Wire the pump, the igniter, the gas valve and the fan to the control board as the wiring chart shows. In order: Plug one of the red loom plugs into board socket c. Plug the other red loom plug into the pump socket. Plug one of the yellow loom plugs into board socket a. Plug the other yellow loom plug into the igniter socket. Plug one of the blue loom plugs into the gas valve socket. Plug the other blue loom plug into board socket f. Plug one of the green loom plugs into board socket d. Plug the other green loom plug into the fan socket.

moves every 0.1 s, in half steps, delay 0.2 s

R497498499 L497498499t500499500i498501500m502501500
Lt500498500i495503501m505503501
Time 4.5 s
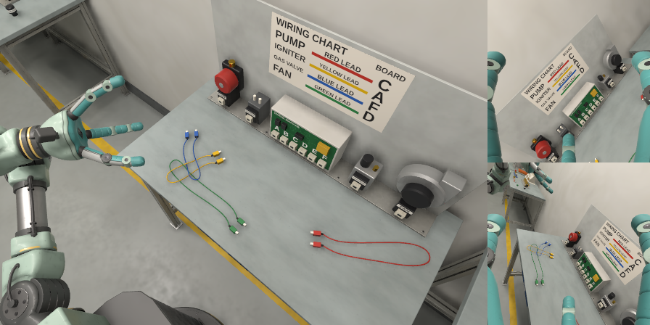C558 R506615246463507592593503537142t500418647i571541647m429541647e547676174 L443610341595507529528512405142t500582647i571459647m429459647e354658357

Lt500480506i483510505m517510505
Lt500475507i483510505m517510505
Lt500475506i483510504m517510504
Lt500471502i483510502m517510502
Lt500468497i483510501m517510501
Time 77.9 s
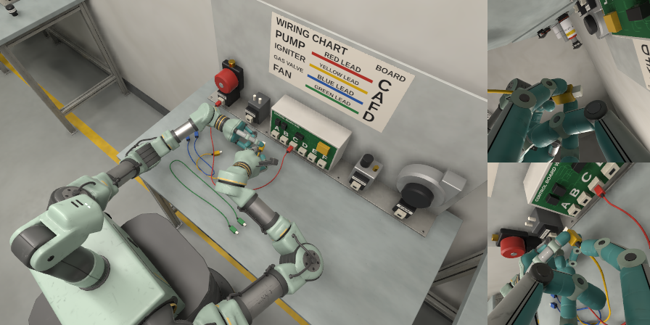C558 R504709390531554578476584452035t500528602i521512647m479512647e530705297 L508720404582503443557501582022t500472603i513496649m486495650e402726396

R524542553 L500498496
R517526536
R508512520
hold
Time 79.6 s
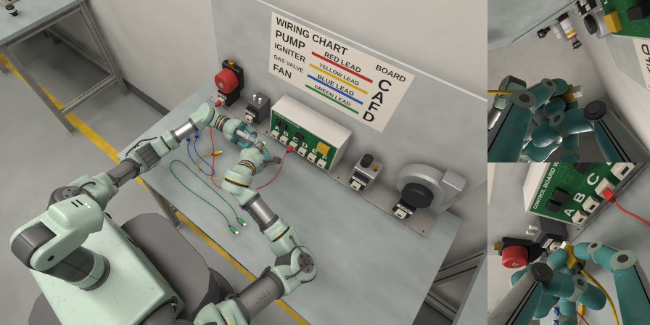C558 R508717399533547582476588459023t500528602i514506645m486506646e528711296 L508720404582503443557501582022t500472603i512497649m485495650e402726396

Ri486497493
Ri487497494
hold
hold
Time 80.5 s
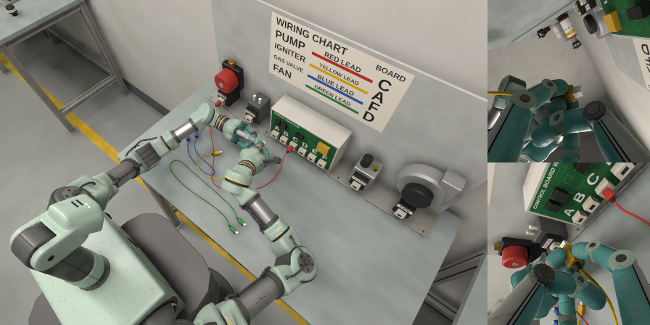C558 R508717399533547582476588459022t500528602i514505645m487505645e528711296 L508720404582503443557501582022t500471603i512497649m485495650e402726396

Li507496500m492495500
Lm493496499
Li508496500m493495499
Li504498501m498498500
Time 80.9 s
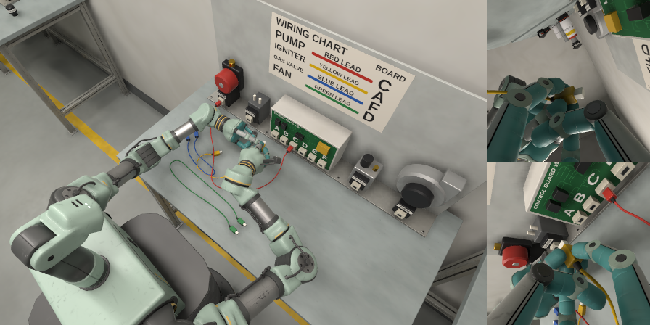C558 R508717399533547582476588459022t500528602i514504645m487504645e528711296 L508720404582503443557501582031t500471602i517493649m478492650e402726396

Li502498500m501499500
Li500498499m503499499
Li500497498m503499498
Lm502498498
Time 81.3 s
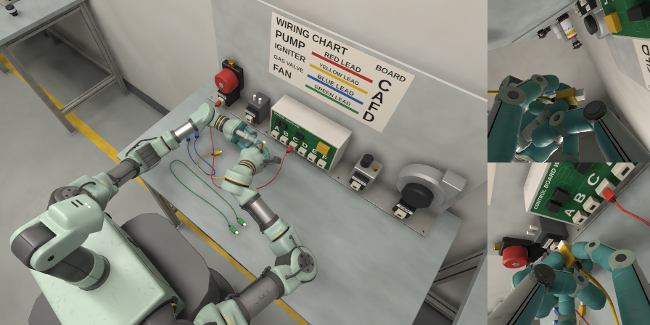C558 R508717399533547582476588459022t500528602i514504645m487504645e528711296 L508720404582503443557501582035t500472603i521491649m477490649e402726396

Li501498499
Lm500499499
hold
hold
hold
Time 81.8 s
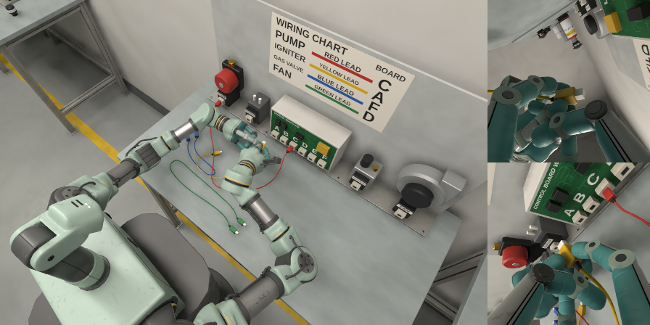C558 R508717399533547582476588459022t500528602i514504645m487504645e528711296 L508720404582503443557501582036t500472603i521488647m479488647e402726396

L459492521e486504502
R500502500500502500500 L415488545502500499500e463506504
R502526506498508501500 L372484563512500502500e432502513
R503556518494518500500 L354480561525500503500e411488521
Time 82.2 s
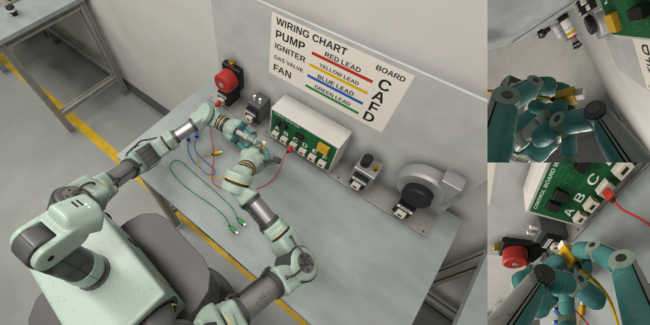C558 R509717399533547582476588459021t500528602i514504645m487504645e528711296 L506720405582503443557501582036t500471603i521488647m479488647e400727396

R501590545489530500500 L364482542548502506500e403474526
R501608573485538500500 L385486519571504510500e404466528
R506610595484538498500 L414488500587504512500e415464524
R518600603487534499500 L433490488596504513500
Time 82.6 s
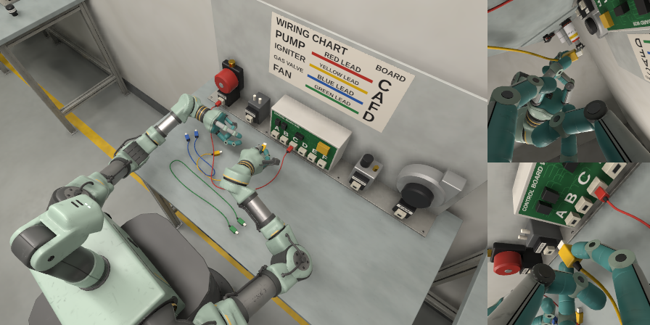C558 R509726403540550577471587459022t500528602i514504645m487504645e520715302 L485718414582513444557490581036t500472603i521488647m479488647e385724400

R529576594493524499500 L450484484600504511500
R535550574 L460480482600504511500
R529526544 L468472480601504509500
L473466481599504510500
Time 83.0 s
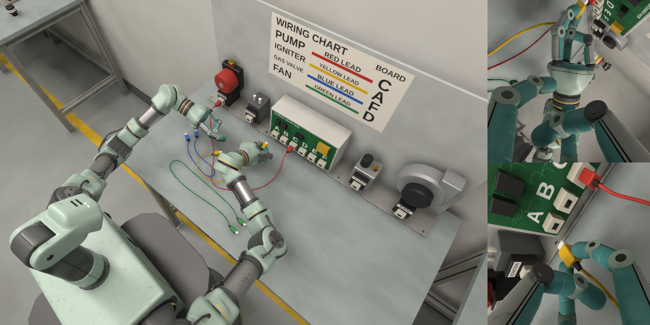C558 R512742419553555565465584458021t500528602i514504645m487504645e506714316 L474717414579544457561456566036t500471602i521488647m479488647e374719402

R509500505500500500500 L477456481598506508500
L480452482593506506500
L481452486582506506500
R499496498 L483456490566506503500
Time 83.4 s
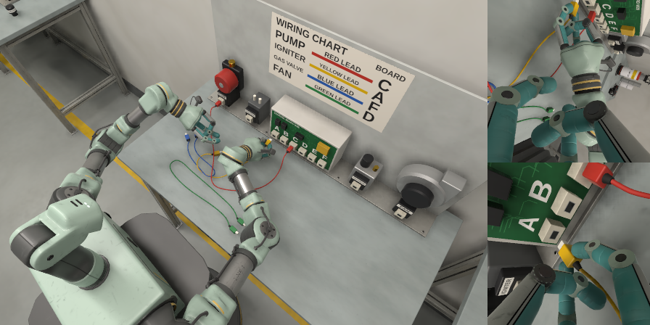C558 R515744423554554564464584459022t500528602i514504645m487504645e504712317 L470714412576562481564434539036t500472603i521488647m479488647e370715404

L487470494544504502500
hold
L497492497
hold
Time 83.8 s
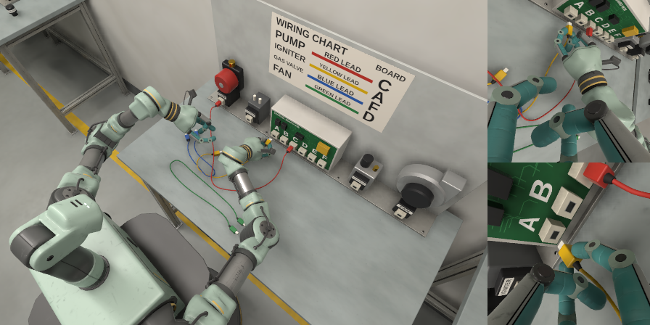C558 R515744423554555564464584459022t500528602i514504645m487504645e504712318 L467708412574567505566426509036t500471602i521488647m479488647e368710406

hold
L500496496
R501496497
R505494502498502496500
R508492510496504495500
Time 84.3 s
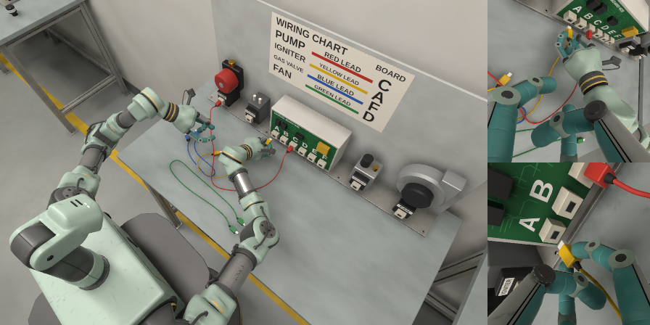C558 R515744423554555564464584459021t500528602i514504645m487504645e504712318 L467707412574567507566425506036t500471602i521488647m479488647e368710406

R510492513496506495500
R512492513
R510494509499502498500
R509496505
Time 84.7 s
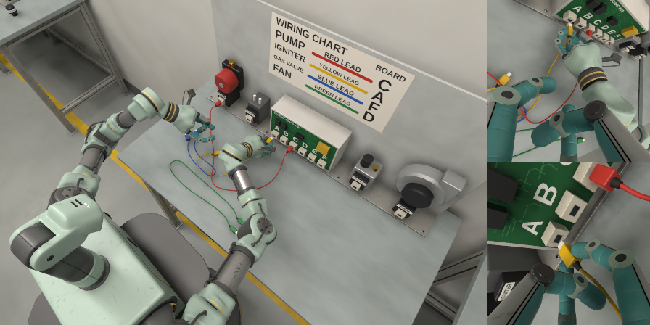C558 R516744425556555562465584458022t500528602i514504645m487504645e502710320 L467707412574567507566425506036t500472603i521488647m479488647e368710406

R509496505
R509496505
R509496507
R507496508
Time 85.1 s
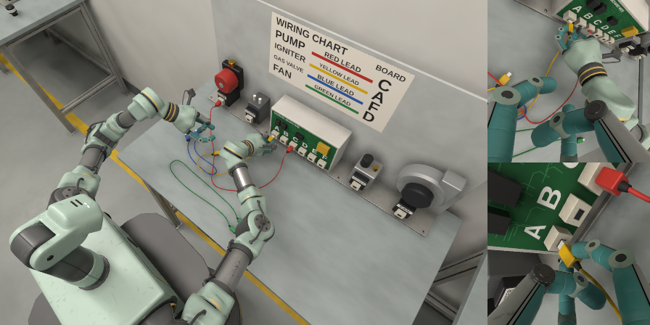C558 R518744427557554562466584458021t500528602i514504645m487504645e501709321 L467707412574567507566425506036t500471602i521488647m479488647e368710406

R507496506
hold
hold
R506498500
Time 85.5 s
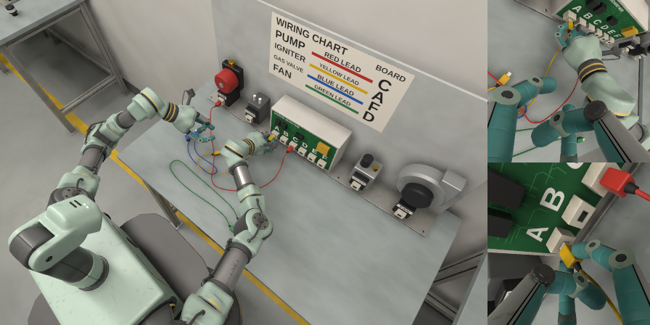C558 R519744428557555562466584458021t500528602i514505645m487504644e499707322 L467707411574567507566425506036t500472603i521488647m479488647e368710406

hold
hold
Ri505503499m496503499
Ri507504499m493504499
Rt500500498
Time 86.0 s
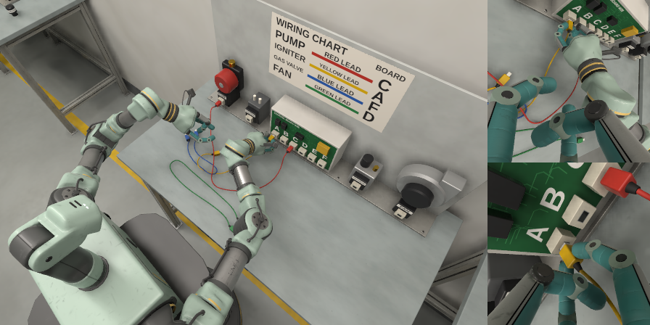C558 R519744428557555562465584458021t500528602i514505645m488504644e499707323 L467707411574567507566425506036t500472603i521488647m479488647e368710406

Ri508505499m493503498
Ri502502502m496503502
Ri499501502m499503503
Ri496500503m502501503
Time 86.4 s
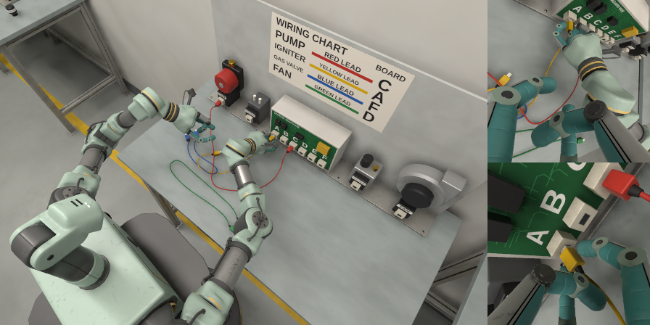C558 R520744429557554562466584458033t500528601i522509644m481508642e499707323 L467707412574567507566425506036t500471602i521488647m479488647e368710406

Rm503501502
Rt500500501
Rt500500502i499500500
hold
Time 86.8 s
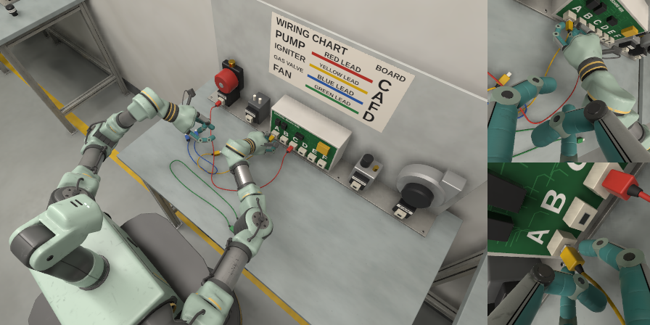C558 R519744428557554562466584458032t500528600i519510647m481510646e499707323 L467707412574567507566425506036t500472603i521488647m479488647e368710406

hold
R491494484
R484494476
R482496471
R483496474
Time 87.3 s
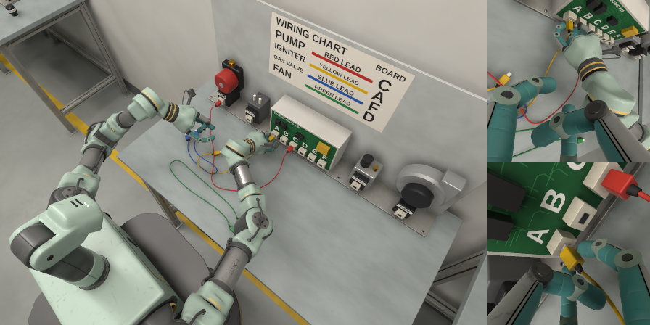C558 R519744428557554562466584458031t500528602i519510647m482511646e499707322 L467707412574567507566425506036t500471602i521488647m479488647e368710406

R488496481
hold
hold
R498498496
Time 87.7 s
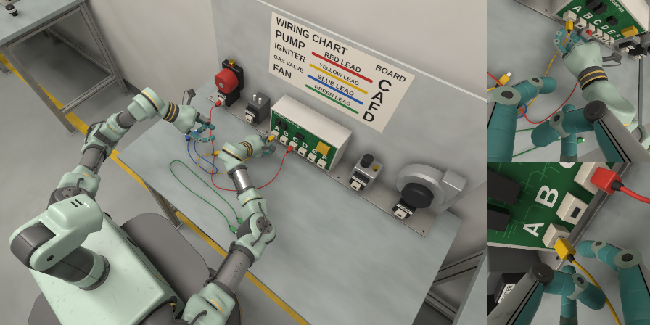C558 R516743424557554562466584458031t500528602i519510647m482511646e502710320 L467707412574567507566425506036t500471602i521488647m479488647e368710406

hold
hold
R498496496i492496500m507496501
Ri488494496m512493496
Ri487493495m512493495
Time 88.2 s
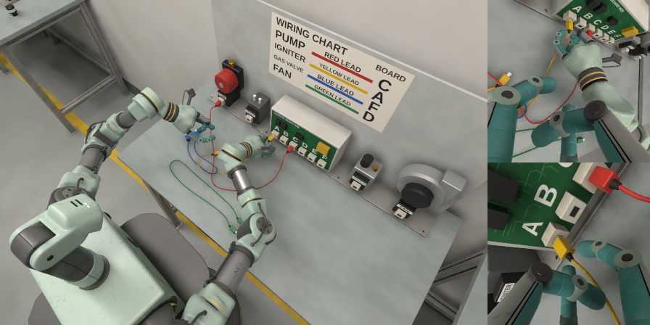C558 R516744424557554562466584458031t500528602i518510647m482511646e502710320 L467707412574567507566425506036t500472603i521488647m479488647e368710406

Ri487493493m514492493
Ri488493493m512493493
Ri486494492m513494492
Rm513496493
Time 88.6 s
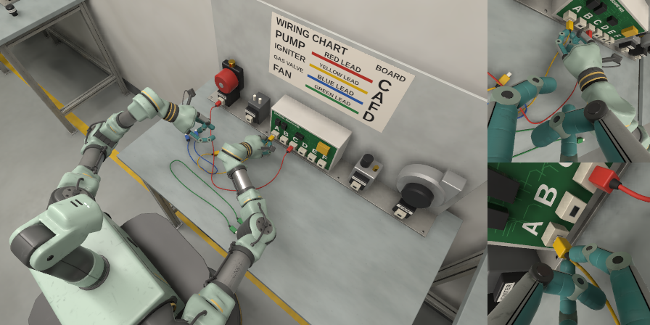C558 R516744424557554562466584458015t500528602i509503644m491503644e502710320 L467707412574567507566425506036t500471602i521488647m479488647e368710406

Rt500500498i487498493
Rm513499494
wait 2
R504496500
R508496503
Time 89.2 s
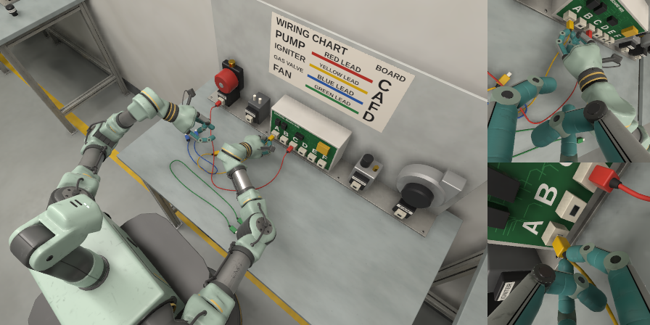C558 R516744424557554562466584458014t500528600i508501643m491501643e502710320 L467707412574567507566425506036t500471602i521488647m479488647e368710406

R513494510
R517492515
R522494517t500500502
R525496518
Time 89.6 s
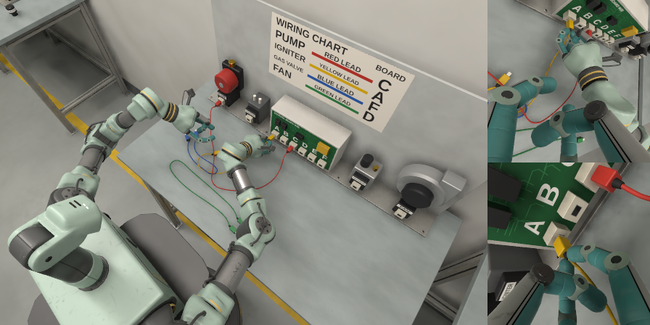C558 R516743425557555562465584458015t500528600i508502643m492503643e501709321 L466707411574567507566425506036t500472603i521488647m479488647e368710406

R521498515t500500499i487496493
Ri486495493
R512498502
R505502496
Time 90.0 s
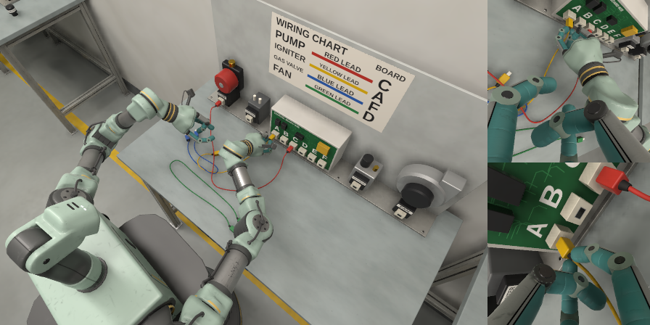C558 R517743426556555561465583457018t500528600i510507644m492507644e500708322 L466707411574567507566425506036t500471602i521488647m479488647e368710406

R501506491
R497506488
Rt500500502
Ri487496493m513497494
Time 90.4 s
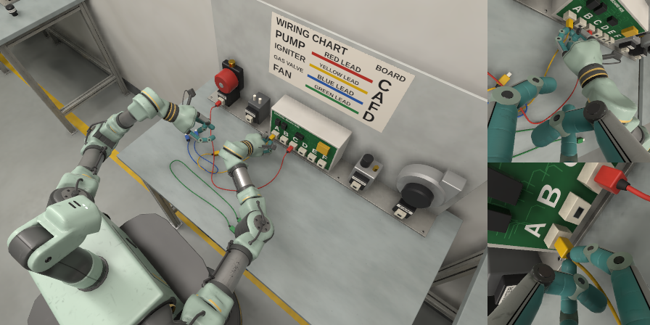C558 R517744426557555562465584458016t500528600i509504644m492504644e501709321 L467707412574567507566425506036t500472603i521488647m479488647e368710406

Ri487498494
Rt500500501
Rt500500498
Ri487498493m513498493
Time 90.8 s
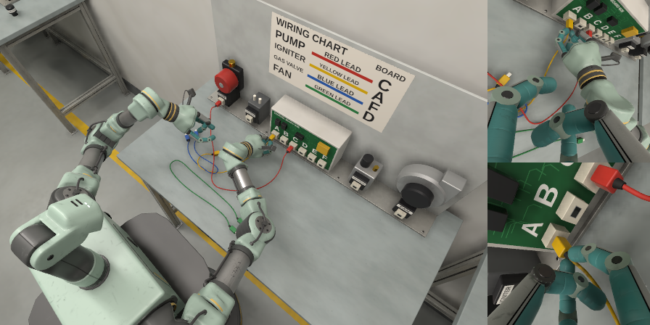C558 R517744425557554562466584458015t500528602i508503644m491503644e501710320 L467707412574567507566425506036t500471603i521488647m479488647e368710406

Ri504503499m496503499
Ri507504499m493504499
hold
R498496494t500500501i507504499m493504499
Ri510506502m490507502
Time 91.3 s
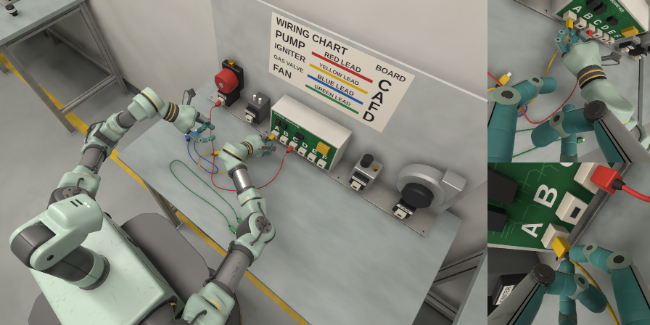C558 R517744425557554562466584458018t500528600i510504643m489505643e501710320 L467707412574567507566425506036t500471602i521488647m479488647e368710406

Rt500500502i508506503m493506503
Rt500500502i505504503
Ri501502502m499501502
hold
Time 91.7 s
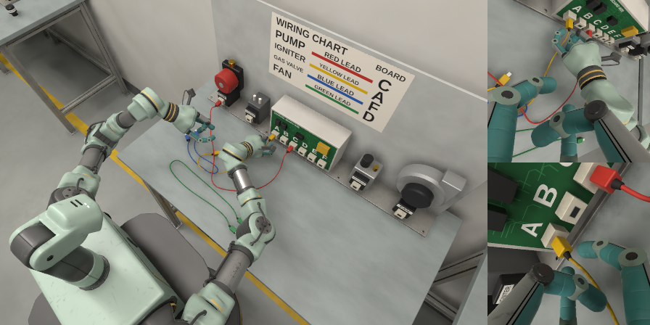C558 R517744425557554562466584458034t500528601i520510644m480511644e501710320 L467707412574567507566425506036t500472603i521488647m479488647e368710406

hold
R485482467i500500501
R471464434
R463446394
R468434368500498500500
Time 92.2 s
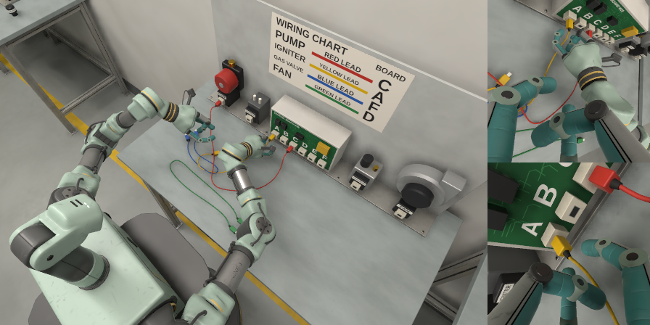C558 R516743424557554562466584458036t500528602i522512646m478512646e501710320 L467707412574567507566425506036t500471602i521488647m479488647e368710406

R487432350497494503500
R509432341495490504500e578538404
R538438342493486505500
R562446345491482506500
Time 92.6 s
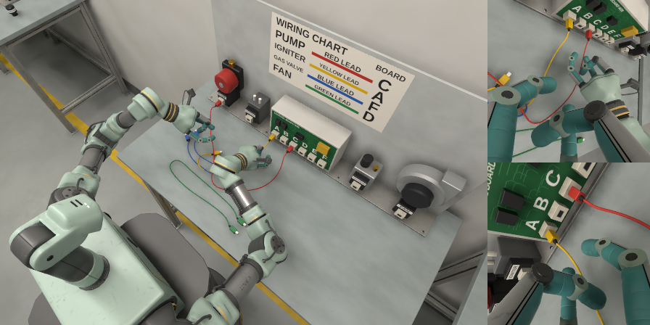C558 R511735404555555562465583457036t500528602i522512647m478512646e510718309 L467707412574567507566425506036t500471603i521488647m479488647e368710406

R585454353490478506500
R601460360490476508500
R609466370490476508500
R611470380491476510500e588452344
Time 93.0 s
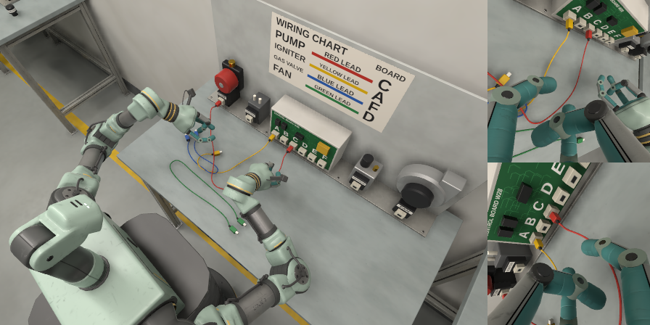C558 R522726379546560565468580449036t500528602i522512647m478512646e529720286 L467707412574567507566425506036t500472603i521488647m479488647e368710406

R596474396490478508500
R574478416492480507500
R544484443
R522490469497492503500
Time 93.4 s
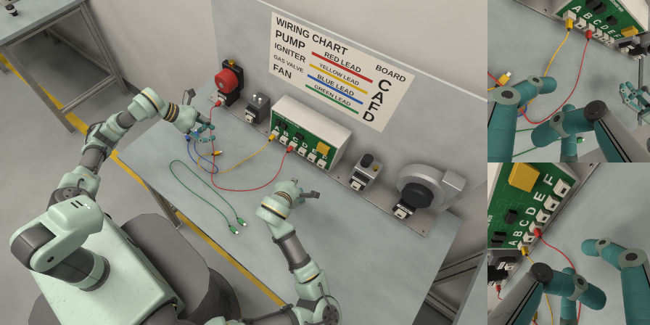C558 R537723364536565567470576442036t500528602i522512647m479512646e540714268 L467707411574567507566425506036t500471602i521488647m479488647e368710406

hold
R502496495
hold
hold
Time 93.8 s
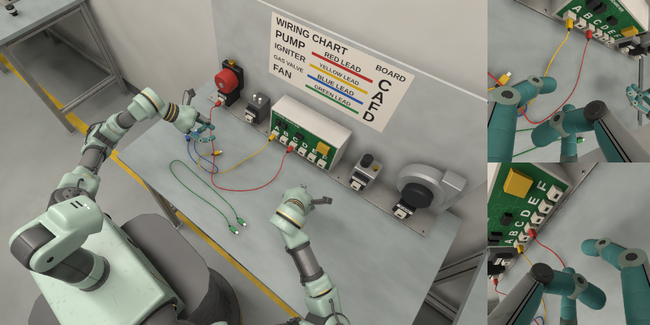C558 R541722359531567567472574439036t500528602i522512647m479512646e543710258 L467707412574567507566425506036t500472603i521488647m479488647e367710406

B500501500
B500508500
B501521500
B502537500
